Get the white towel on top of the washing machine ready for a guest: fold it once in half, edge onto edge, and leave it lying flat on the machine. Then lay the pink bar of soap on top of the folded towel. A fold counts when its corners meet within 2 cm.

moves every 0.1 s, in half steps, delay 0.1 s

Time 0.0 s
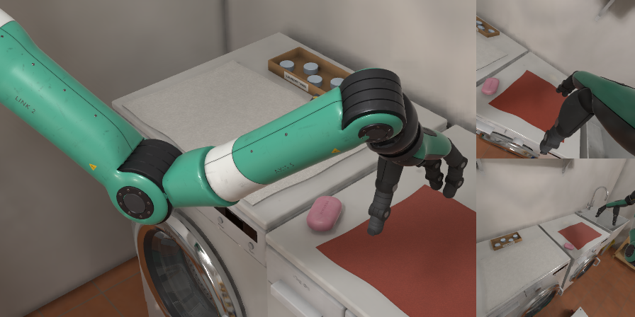C536 R552671458500600500579500561119t521487652i530630654m506630655

hold
R496502507500498500500
R492506517
R487510532500494500500t500502501i500498501m500499500
R483514544500492500500t500507502i500496501m500498500
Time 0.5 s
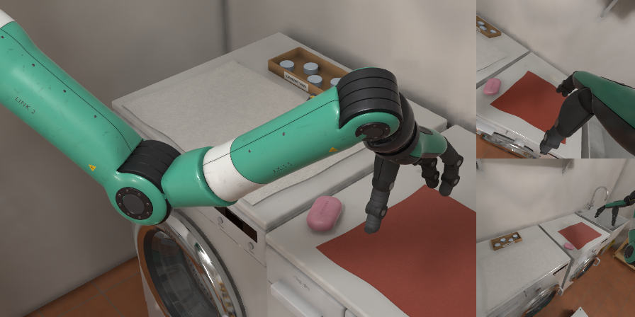C536 R551672461500600500579500562119t521487652i530629654m506630655

R478518559500490500500t500501500i500499500m500499500
R473520570500486500500t500502500i500499500
R469522577501486501500t500501500i500499500
R469524580501486501500
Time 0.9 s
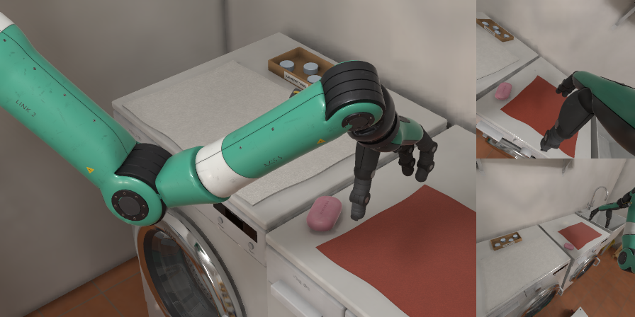C536 R546676475500600500573500569117t521491653i530626654m506629654

R470524582500484500500t500502500i500497500m500495500
R469524580500484500500
R466522580501486501500t500502500i500497500m500495500
R466520580501486501500t500503500m500499500
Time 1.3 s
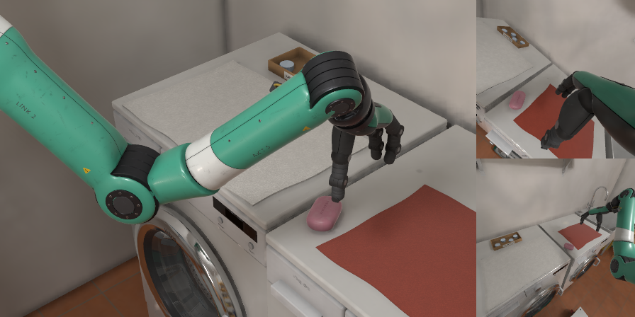C536 R539681493500600500564500577110t522493653i530623655m506624654

R466520580501484501500t500510501i500494501m500498500
R464522579501484501500t500502500i500499500m500499500
R463522580501486501500t500508501i500494501m500496500
R465522585500486500500t500499500i500499500m500497500
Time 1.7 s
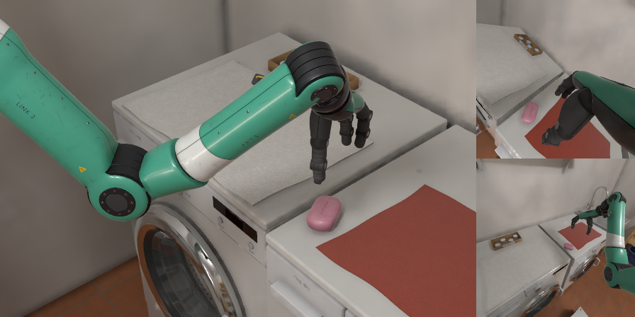C536 R531686511500600500555500583101t522499654i530619655m506622654

R466524583500484500500t500500499i500498500m500495500
R466522580501484501500t500502500m500499500
R464522579501484501500t500512500i500494500m500497500
R463522578501486501500t500501500i500498499m500496500
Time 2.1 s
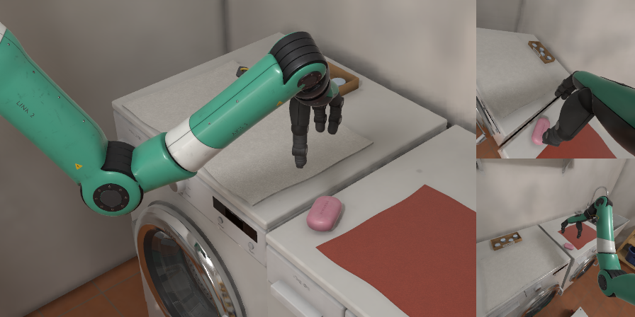C536 R523691530500600499545501589095t522502654i530616655m506618654

R460520575503486500500t500499499i500498499m500495500
R460516575501484499500t500503500i500499500m500497500
R460516575500484500500t500511500i500494501m500497500
R461514576501484501500t500501500i500498500m500499500
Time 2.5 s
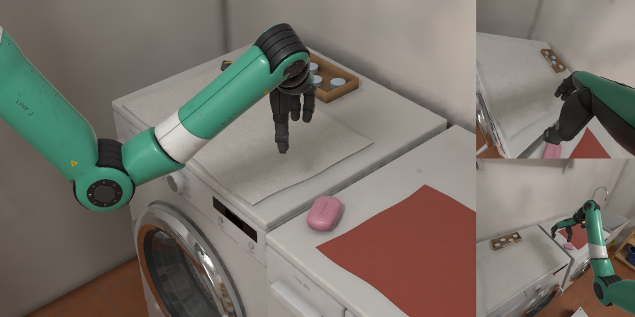C536 R514695547500600499534501594085t522507653i530612655m506614654

R460514578501482501500t500503500i500496500m500497500
R459516582501480501500t500497500i500501500m500499500
R459516582503478500500i500501500
R460516578503478500500t500499500i500501500m500499500
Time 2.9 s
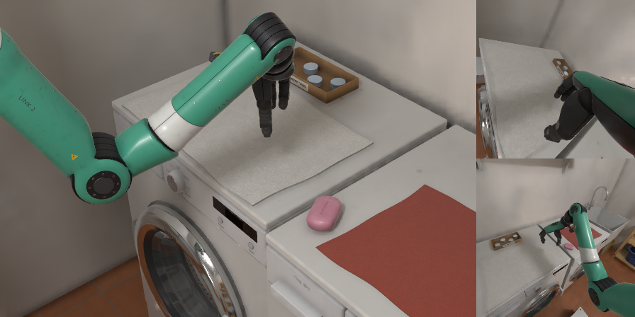C536 R505699565500600499520501598080t522510653i530609655m506611654

R460516575501478501500i500501500m500499500
R460516575501480501500t500506500i500497500m500498500
R460514578501480499500t500502500i500498500m500497500
R460514581501478499500i500496500m500495500
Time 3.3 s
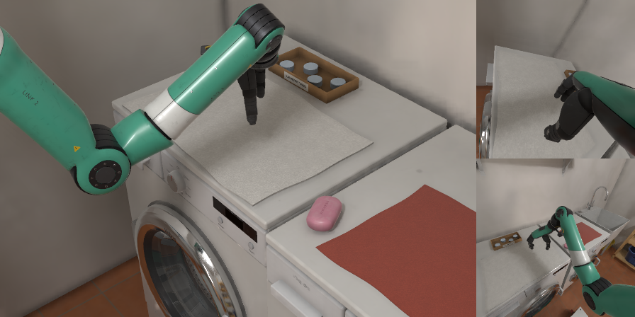C536 R496703582500600499504501600077t522512653i530608655m506610654

R459516582501478501500t499500500i500496500m500495500
R459516582501478501500t500499500i500501500m499500500
R456514579503480500500t500508500i500497500m500498500
R454512578503480500500t500501500i500498500m500497500
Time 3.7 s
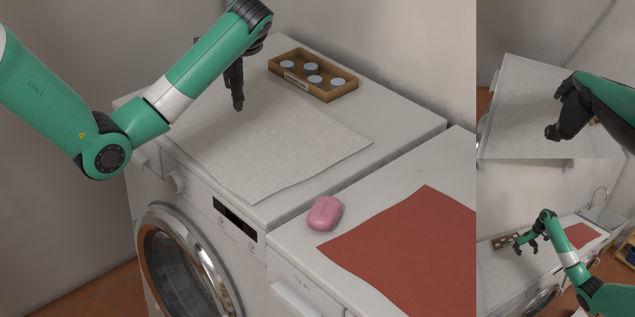C536 R487706600500600499486501599074t521512653i530606655m506606654

R456512576500478500500t500502500i500496500m500495500
R456514576500478500500t500503500m500499500
R457512578503480500500t501512499i500494500m500497500
R463510578503480500500t500501500i500498500m500497500
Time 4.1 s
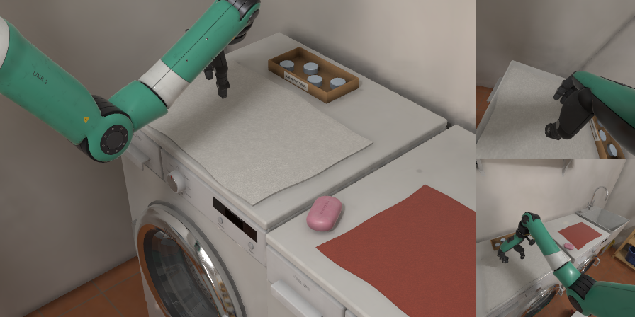C536 R477709618500600499470501595064t522517653i530602655m506602655

R463510578503478500500t500501500i500498500m500498500
R459514576503478500500t500505499i500495499m500497499
R457514572501480501500t499500500i500497500m500497500
R460510572501480501500t500503500i500497500
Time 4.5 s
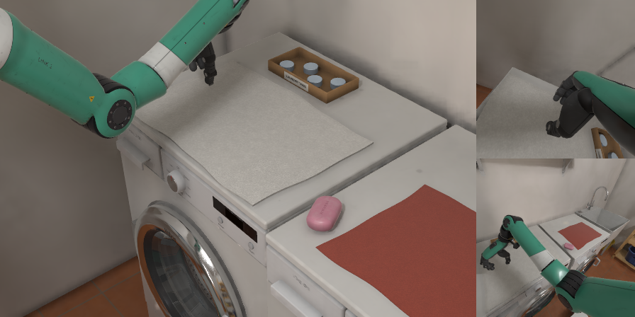C536 R468712635500600499455501589054t522523653i529596654m506598654

R464508565501482499500t500507500i500495500m500496500
R465506555501484499500t500499500i500499500m500499500
R470504543503488500500m500498500
R480504533503492500500
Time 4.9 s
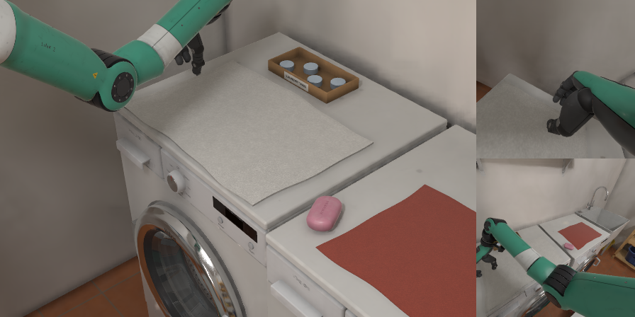C536 R459714649500600499443501582049t522525653i529593655m506595654

R488504519
hold
R500498500
hold
hold
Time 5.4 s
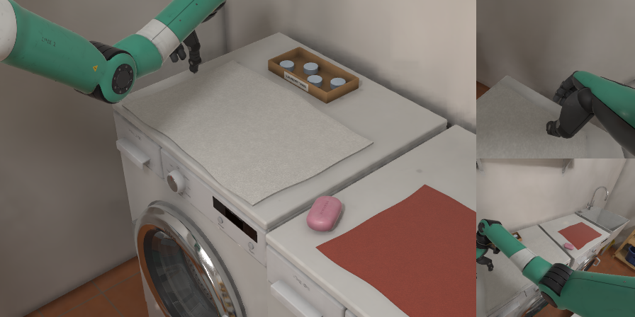C536 R457715652500600500441500581052t521522653i529594655m506594654

R501508496
R503522491
R505536489
R505544489
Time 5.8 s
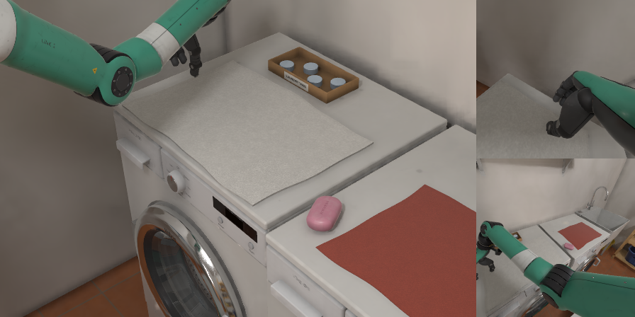C536 R458718651500600500441500581052t521522653i529594655m506594654

R504542487
R502534489
R501526493
R501518499
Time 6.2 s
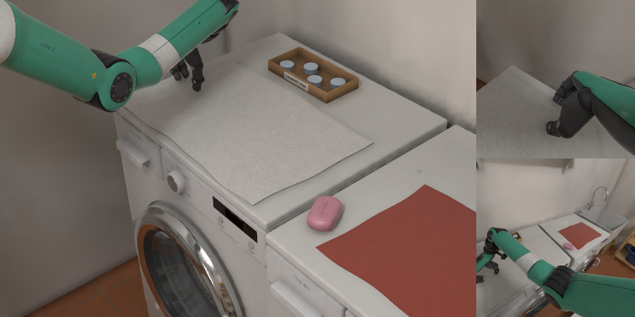C536 R458727649500600500441500581052t521522653i529594655m506594654

R501512501
R499508501
R499506501
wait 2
R500504497t500503500i500498500m500498500
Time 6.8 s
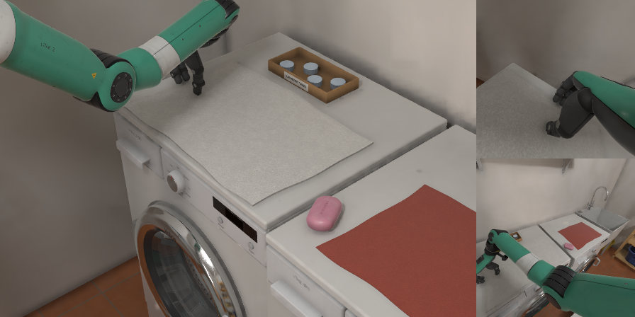C536 R459729649500600500441500581052t522521653i530594655m506594654

R501504496t500508499i500495499
R503504497t501519497i500488498m500494499
R503504497t502528494i500482497m500491498
R504502496t502526494i500483497m500490498
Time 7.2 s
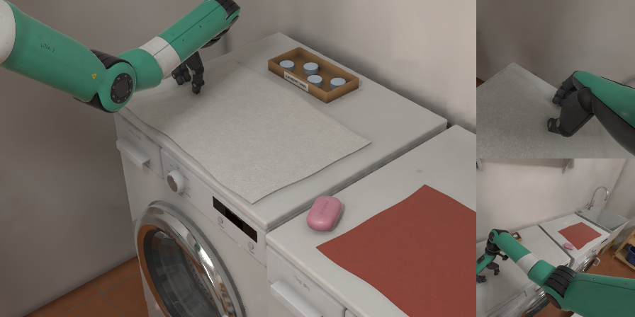C536 R459729649500600500441500581034t522533652i529586653m506589654

R503502494t501518495i500487497m500491498
R503502494t501510497i500491498m500493499
R503502494t500503500i500495500
R504502493t500500501i500497500m500498501
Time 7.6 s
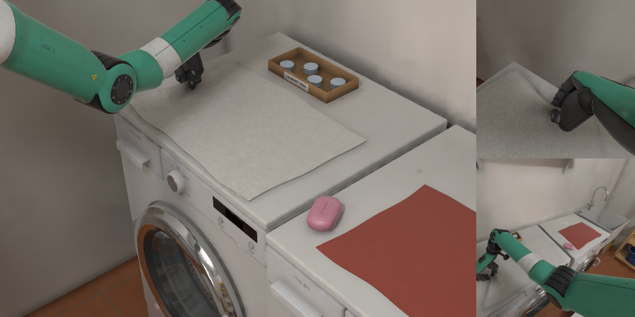C536 R460729648500600500441500581005t523551648i530574651m506578651

R501502493t500500501i500497500m500498501
R503504494t500499501i500498500
R503504494t500500501i500497500m500498501
R503504494t500501500
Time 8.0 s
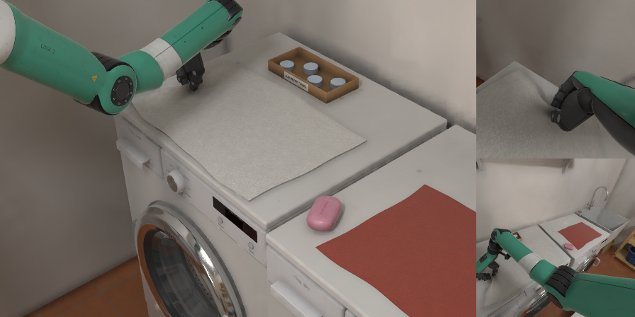C536 R461729647500600500441500581006t522548650i530573652m506576652

R504504493t501505499i500495499m500497500
R504502493t502511497i500491498m500495499
R503502494t502514495i500489496m500495498
R503502494t502518493i500486495m500494498
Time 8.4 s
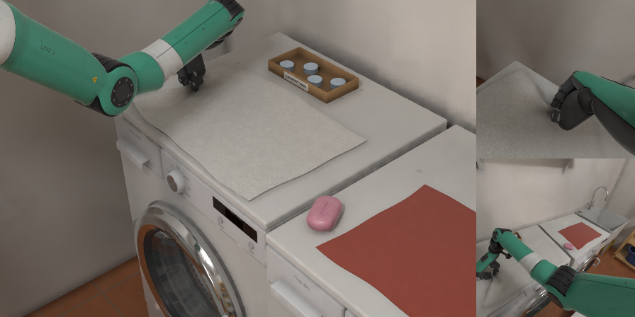C536 R461729646500600500441500581002t522549650i530572653m506572653

R503502494t502518493
Rt502519493i499486495m500495498
R503504497i499485495m500494498
Rt502519492i499484494
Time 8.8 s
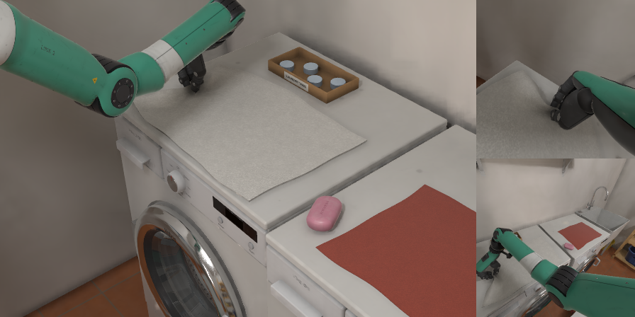C536 R462728645500600500441500581001t522550650i530572653m506571653

Rt502520492i499483494m501493498
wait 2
Rt502521492i500483494m500493497
hold
R499504499t502522491
Ri498482493m501492497
hold
Rt502523491i499482493
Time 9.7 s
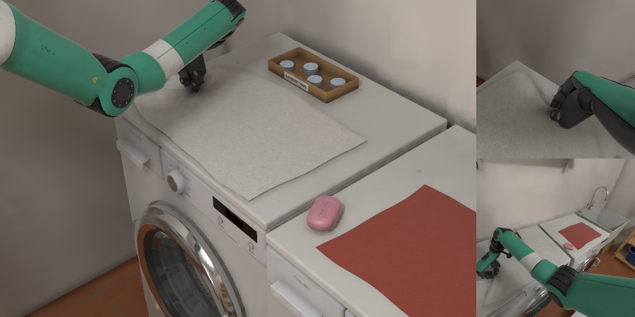C536 R462728645500600500441500581000t522550651i530571654m506570653

hold
R500502497
R500496497i499481493
R500486497m500492496
R501474496t502524490
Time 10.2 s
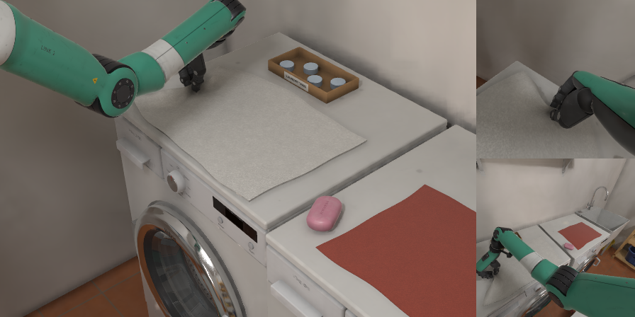C536 R462727645500600500441500581000t522549652i530571654m506569654

R504464496m500492497
R507456493
R511452488i500480492m501493497
R514454485t502525490
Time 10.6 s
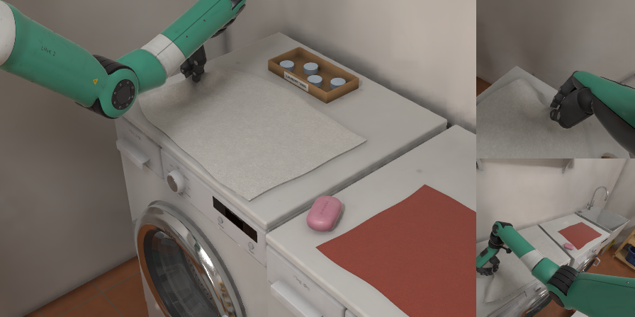C536 R463719643500600500441500581000t522549652i530571655m505568653

R515456484m501493497
R518456481
R518458478
R515464481m500493497
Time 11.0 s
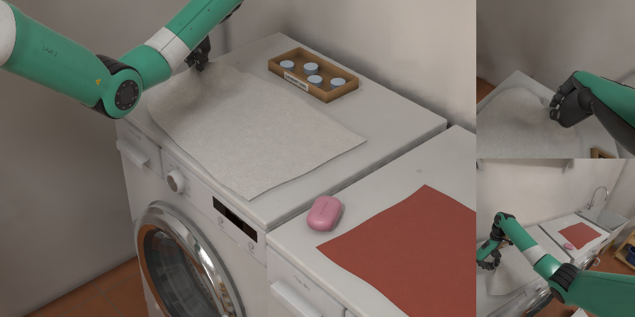C536 R467709639500600500441500581000t524550652i532571655m506567653

R515470484t501525489
R514476485
R509482487
R505490494
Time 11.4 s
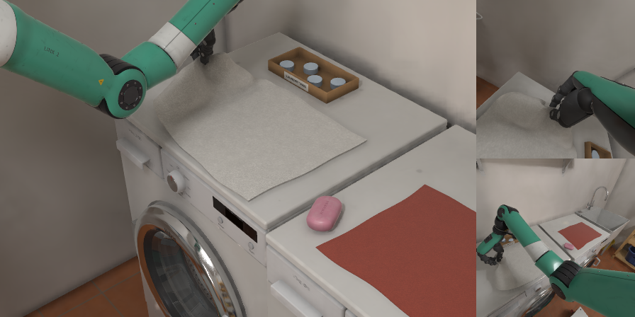C536 R470703635500600500441500581000t524550652i532571655m505566653

R501498499
hold
hold
hold
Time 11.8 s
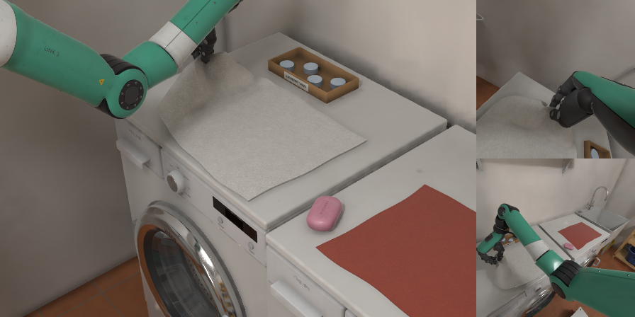C536 R470702635500600500441500581000t524550652i532571655m505566653

hold
hold
hold
hold
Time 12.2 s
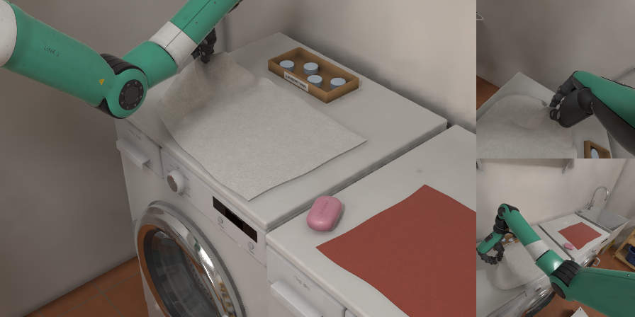C536 R470702635500600500441500581000t524550652i532571655m505566653

hold
hold
hold
hold
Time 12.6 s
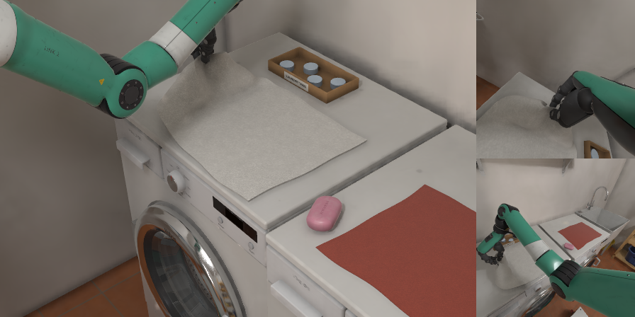C536 R470702635500600500441500581000t524550652i532571655m505566653

hold
hold
hold
hold
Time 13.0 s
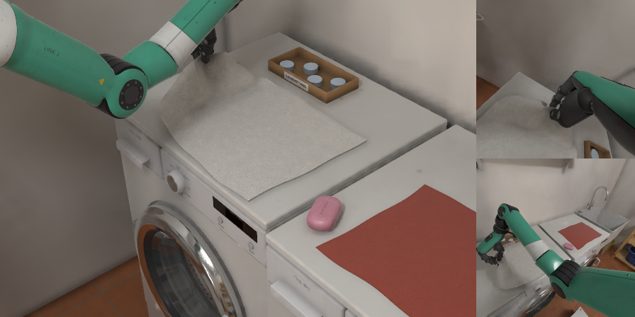C536 R470702635500600500441500581000t524550652i532571655m505566653

hold
hold
hold
hold
